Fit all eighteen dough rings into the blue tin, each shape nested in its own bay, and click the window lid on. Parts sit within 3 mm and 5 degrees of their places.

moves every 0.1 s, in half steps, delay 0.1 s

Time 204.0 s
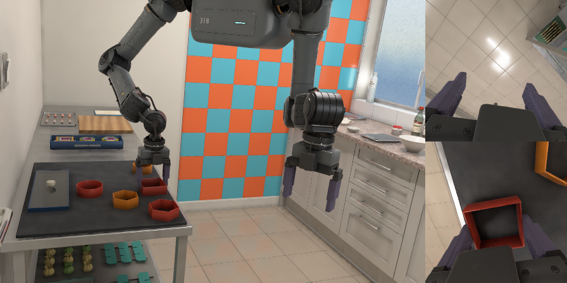C515 R460624552500600499408499460080e414533610 L561588454499600500421499561094e571550541

R500478500
R500466500
R498458502
R492456510
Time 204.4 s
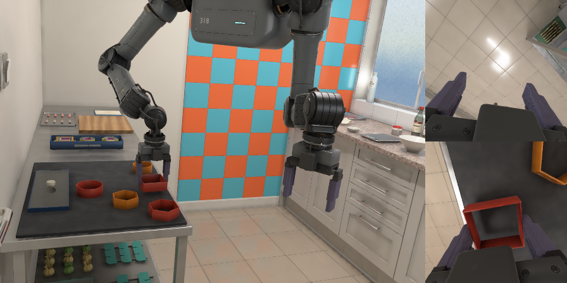C515 R460620552500600498408499460080e413533610 L561588454499600500421499561094e571550541

R479460520
R463470539500502500500
R445478554
R435484564
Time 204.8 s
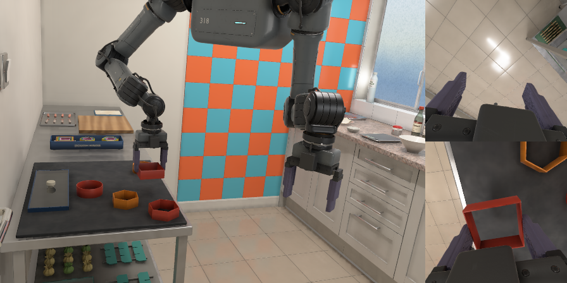C515 R456611557500600498408499461080e409529615 L561587453499600500421499561094e571550541

R430486567
R430490569500502500500
R430492569
R430494569
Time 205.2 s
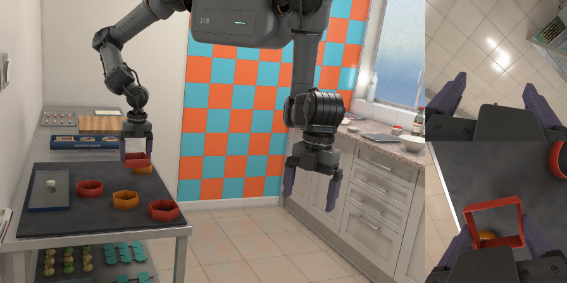C515 R441608571499600498408499462080e401513632 L561588454499600500421499561094e571550541

R430494569500502500500
R430494569
R432496569
R432496569500502500500
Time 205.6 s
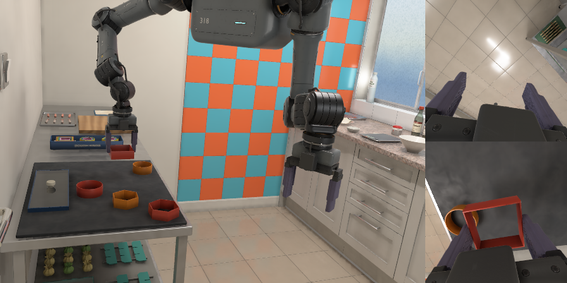C515 R425607587499600499407499463080e398494644 L561588454499600500421499561094e571550541

R430498569
R428498568
R427498570500502500500
R429500570
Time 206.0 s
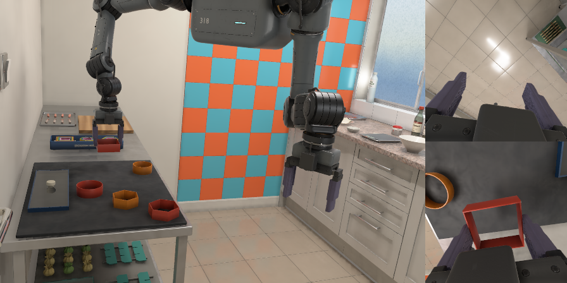C515 R409606602500600499407499463080e397479650 L561588454499600500421499561094e571550541

R430500569
R432500569
R432500569500502500500
R432500569
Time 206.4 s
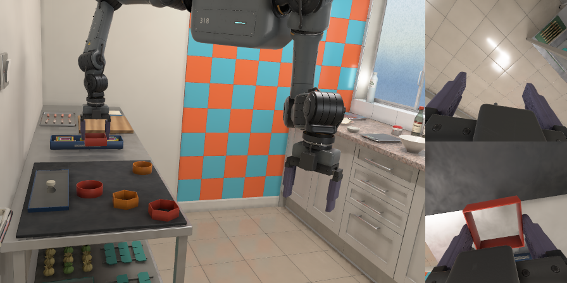C515 R393606617500600499407499464080e397470652 L561588454499600500421499561094e571550541

R430502569500502502500
R429504570
R429504570500502500500
R430504569
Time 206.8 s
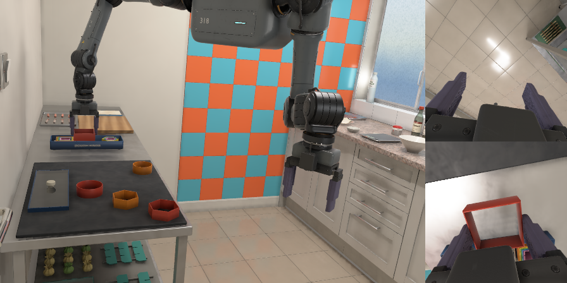C515 R378607633499600498406499465080e397467652 L561588454499600500421499561094e571550541

R432506567
R434508567
R437508564500502502500
R442510557
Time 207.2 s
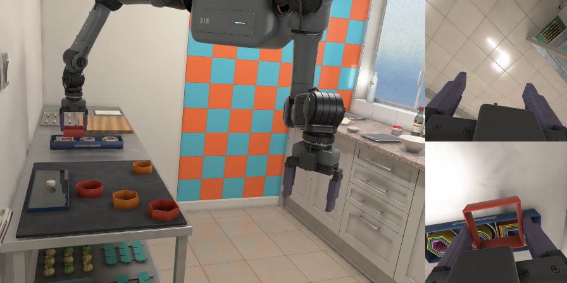C515 R362608648500600498406499466080e398471652 L561588454499600500421499561094e571550541

R450512549
R464514533
R476516523502502500500
R487520512
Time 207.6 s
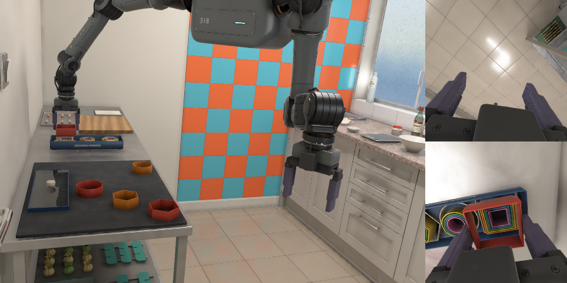C515 R351611659499600498406498467080e398480651 L561588454499600500421499561094e571550541

R496520501500500500500
R498518500
R500514500
R500508500
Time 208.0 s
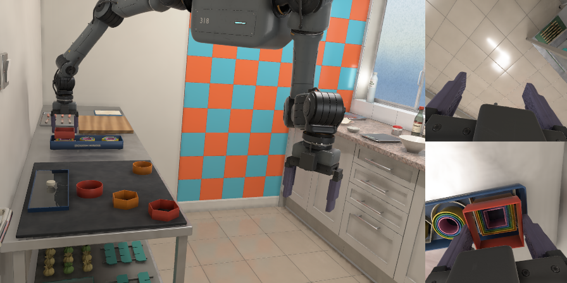C515 R350615660499600498405499467080e399487650 L561588454499600500421499561094e571550541

hold
hold
hold
R500502500
R502506500
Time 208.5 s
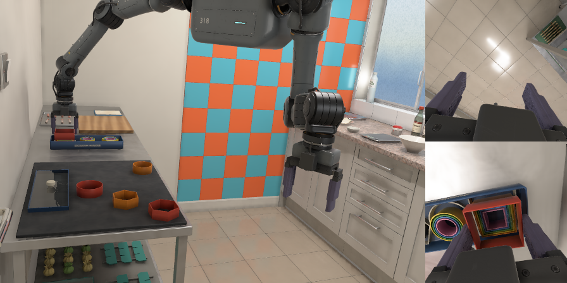C515 R350616660499600498405499467080e399488649 L561588454499600500421499561094e571550541

R502510500
R500512500
R500512500
R502512500
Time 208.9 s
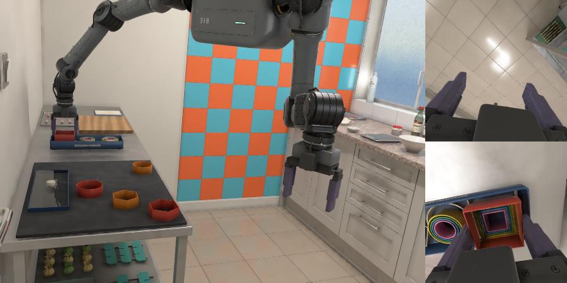C515 R350618660499600498405499468080e399490649 L561588454499600500421499561094e571550541

R500510500
R498510500
R500510498
R502510500
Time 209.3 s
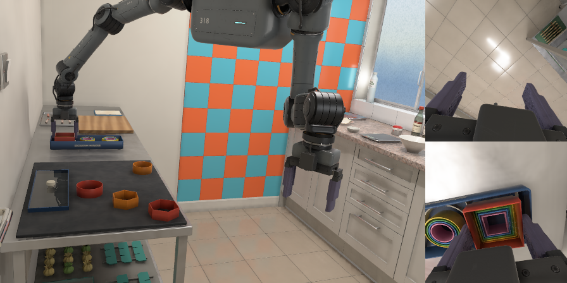C515 R350621660499600498405499467080e399493648 L561588454499600500421499561094e571550541

R500508502
hold
hold
hold
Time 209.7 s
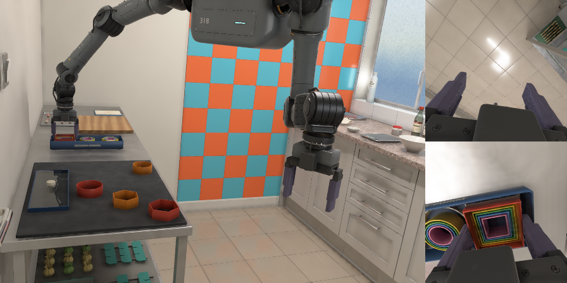C515 R350622660499600498405499467080e400495647 L561588454499600500421499561094e571550541

R500500500500500500496
R500502500500500500509
R500504500
R500504500
R500504500
R500504500
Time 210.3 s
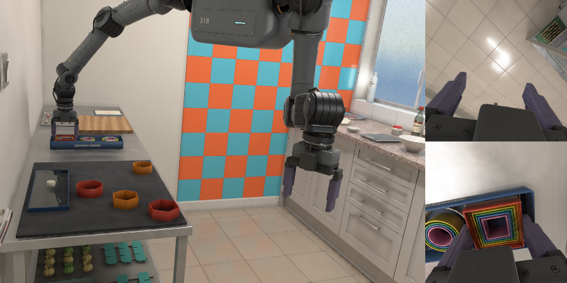C515 R350623660499600498405499468079e400496647 L561588454499600500421499561094e571550541

R500504500
R498504500
R498504500
R500504500
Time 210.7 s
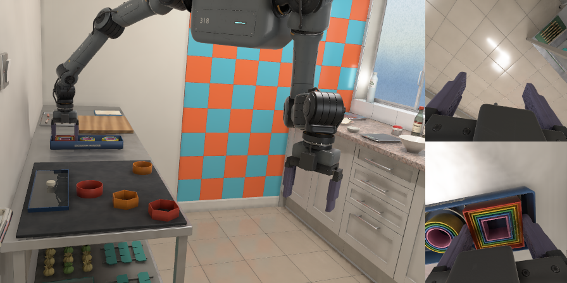C515 R350624660499600498405499467080e400497646 L561588454499600500421499561094e571550541

R500504500
R500504500
hold
hold
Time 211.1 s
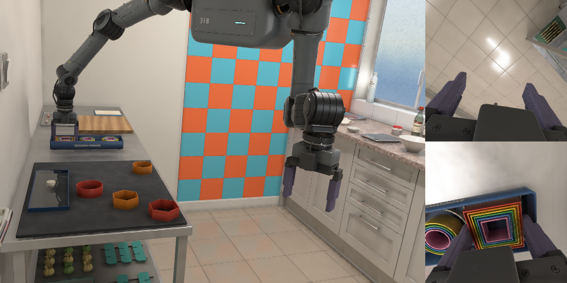C515 R350625660499600498405499467080e400498645 L561588454499600500421499561094e571550541

R498500500
hold
hold
R500500500500500500514
R500500500500500500504
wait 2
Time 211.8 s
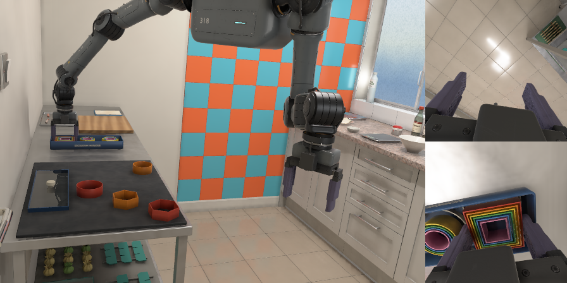C515 R350625660499600498405499467080e400498645 L561588454499600500421499561094e571550541

hold
hold
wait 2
R502490500
R502478500
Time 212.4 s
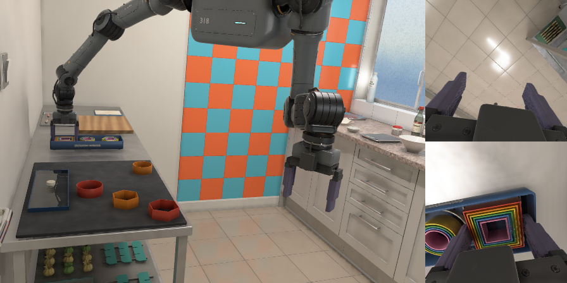C515 R350625660499600498405499467084e400498645 L561588454499600500421499561094e571550541

R500464502
R503456497500500500503
R516462475500506500500
R533474452500512500500
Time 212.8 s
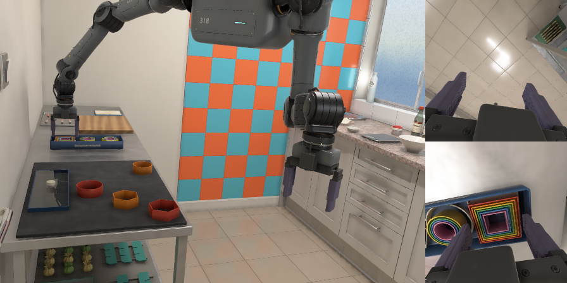C515 R350618660499600498405498467084e399489649 L561588454499600500421499561094e571550541

R546484430498514500500
R552486421498516498497
R555490418500518498500
R555492418500518500500
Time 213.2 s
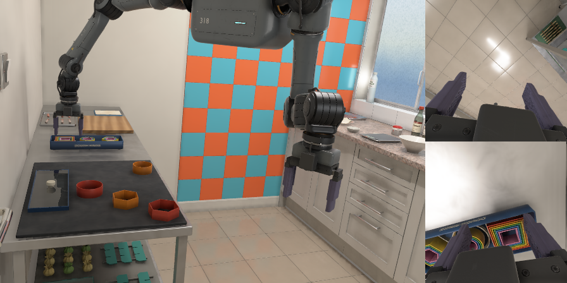C515 R359613646499600498403499478087e398478651 L561588454499600500421499561094e571550541

R555494416500518500509
R555494416500518500500
R555496416498518500500
R557496416498518498497
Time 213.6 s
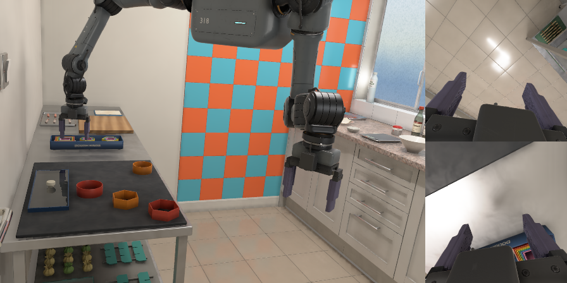C515 R372611627498600499400498492086e397475651 L561588454499600500421499561094e572550541

R557496416500518498500
R556496414500518500500
R555498416500518500500
R555498416500518500500e494538480
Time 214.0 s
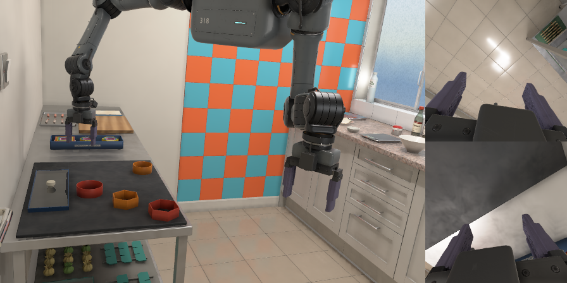C515 R384610609498600499400498506083e397479650 L561588454499600500421499561094e572550541

R556500414500518500500
R554498412498518500500
R559498417500518498500
R557498416500518498500
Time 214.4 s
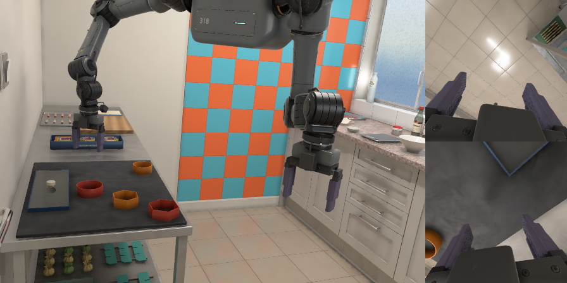C515 R397610590498600498402498520083e396489645 L561588454499600500421499561094e572550541

R556500414500518500500
R557502416500518500500
R557502416500518500500
R555502416500518500500
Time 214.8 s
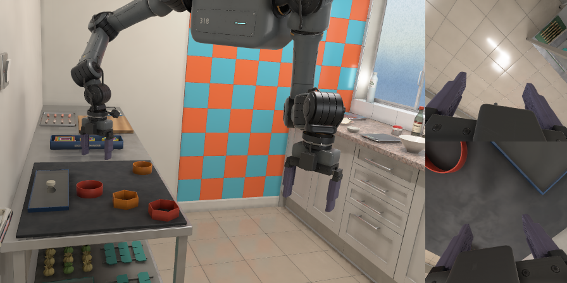C515 R410610571498600499406499534083e397503635 L561588454499600500421499561094e572550541

R556502414500518500500
R558504414500518500500
R557506416500518500500
R557506416500518500500e521546413
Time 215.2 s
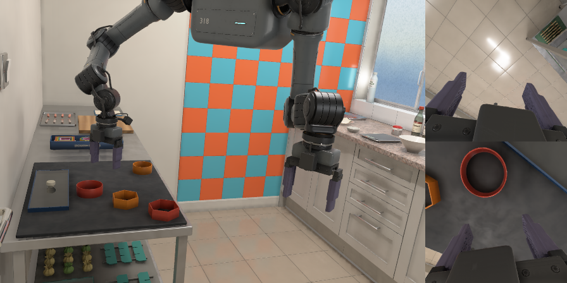C515 R422610552498600499412499547083e401518620 L561588454499600500421499561094e572550541

R557506416500518500500e515528403
R555508418500518500500e514516401
R549510425500516500500e516512409
R543512436500514500500e523516425
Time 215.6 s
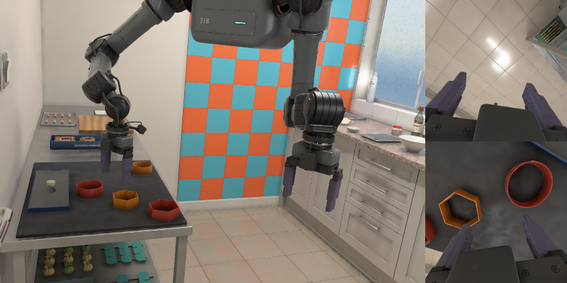C515 R435612534498600499419499559083e405525599 L561587454499600500421499561094e572550541

R533516450500512498500
R526518465500508498500
R512518482500504500500
R503516495
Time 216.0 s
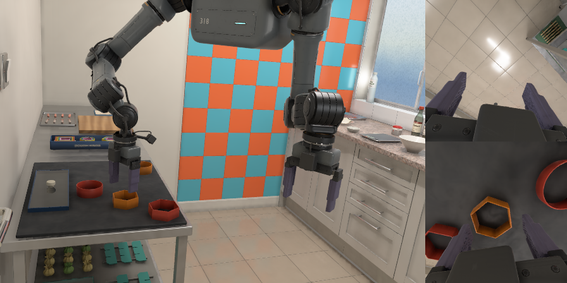C515 R443615522499600500425499566083e410529586 L561587454499600500421499561094e572550541

R500510500
hold
hold
hold
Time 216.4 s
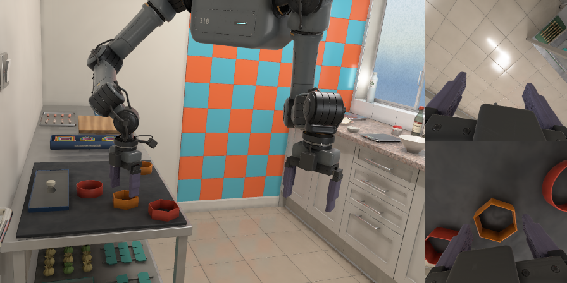C515 R443618521498600500425499566083e411530585 L561588454499600500421499561094e572550541

R500504500
R500510500
R502512500
R502512498
R500512500
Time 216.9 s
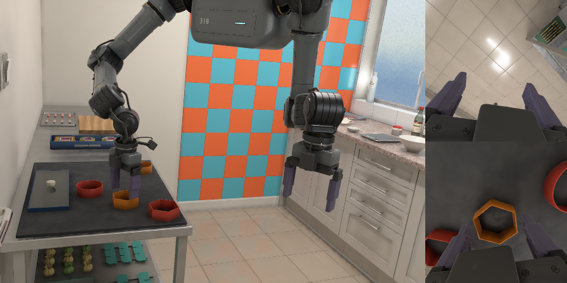C515 R443619521498600500425499566083e412530585 L561588454499600500421499561094e572550541

R500510500
R500510500
R500510498
R502512500
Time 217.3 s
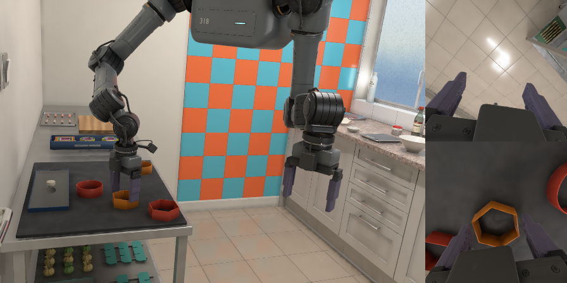C515 R443622521498600500425499566083e412531585 L561588454499600500421499561094e572550541

R502512500
R500508500
hold
hold
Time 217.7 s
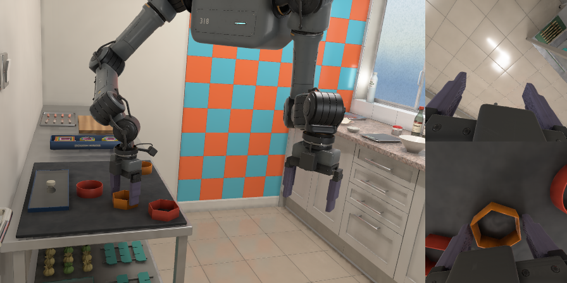C515 R444624521498600500425499566083e413531585 L561588454499600500421499561094e572550541

hold
R500500500500500500497
hold
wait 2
R500500500500500500497
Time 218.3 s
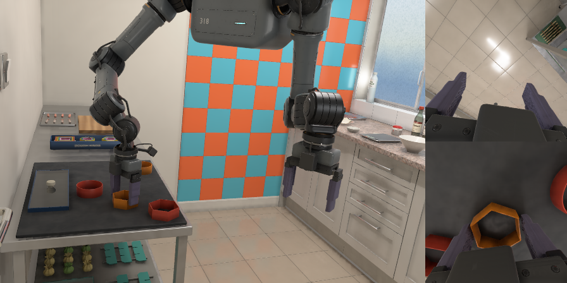C515 R444624521498600500425499566080e413531585 L561588454499600500421499561094e572550541

hold
R500500500500500500497
hold
R500500500500500500497
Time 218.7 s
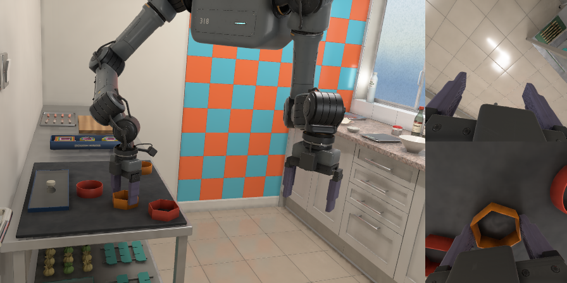C515 R444624521498600500425499566074e413531585 L561588454499600500421499561094e572550541

hold
R500500500500500500497
hold
R500500500500500500497
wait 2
R500490500
R500478500
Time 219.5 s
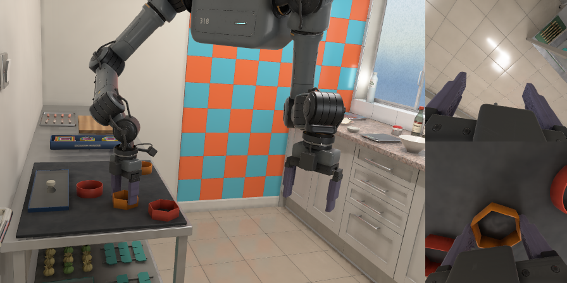C515 R444624521498600500425499566072e413531585 L561588454499600500421499561094e572550541

R498464500
R498454502
R495454515500498500500
R489460530e468474517
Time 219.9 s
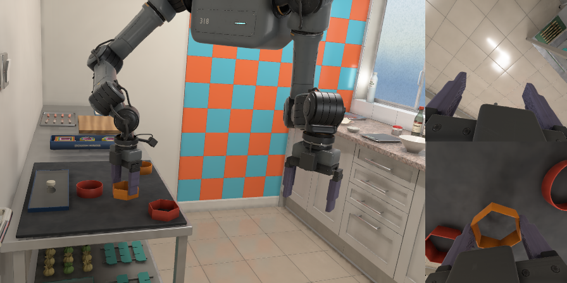C515 R443615522498600499425499566072e411530586 L561587453499600500421499561094e572550541

R484472556500494498500e455464535
R475480576500492500500e458466562
R472486592502492500500
R473488596500490498500
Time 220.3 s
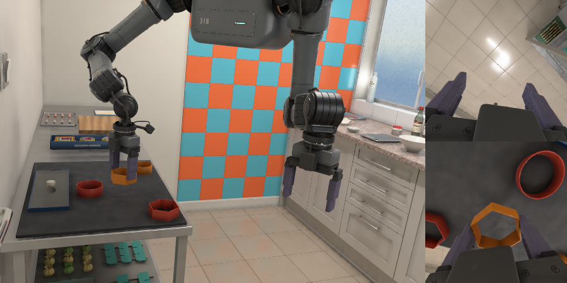C515 R439609536498600499422499563072e403523595 L561587454499600500421499561094e571550541

R473490594500490500500
R471492594500490500500
R471494594500490500500
R470494598500492500500
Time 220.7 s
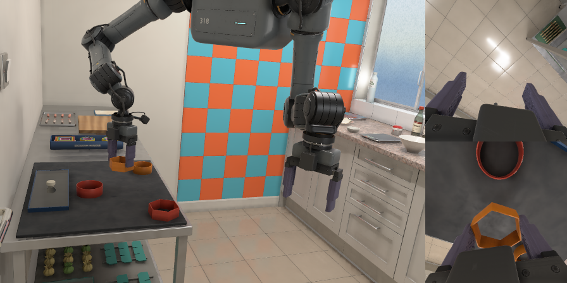C515 R432607557499600499417499556072e397515615 L561587454499600500421499561094e571550541

R470496598500492500500
R470496598500490500500
R470498598500490500500
R470498598500490500500
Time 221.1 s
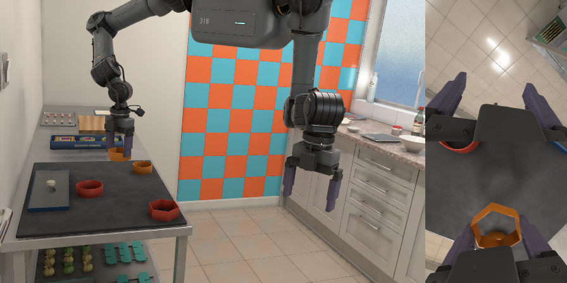C515 R426606578498600499414499550072e395501635 L561588454499600500421499561094e571550541

R468500597500490500500
R467500595500490500500
R466500597500490500500
R468500597498492500500
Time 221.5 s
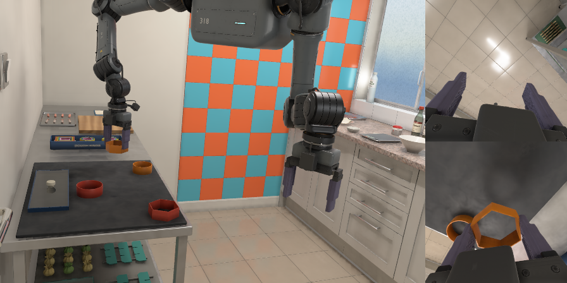C515 R419606600498600499410499543072e396484648 L561588454499600500421499561094e571550541

R471500596498492500500
R471500596500490500500
R471502596500490500500
R469502596500490500500
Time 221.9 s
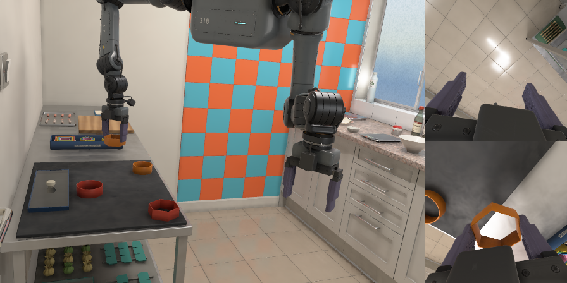C515 R412606621499600499407499537072e398470653 L561588454499600500421499561094e571550541

R469502596500490500500
R471504596500492500500
R471506596500492502500
R471506596500490502500
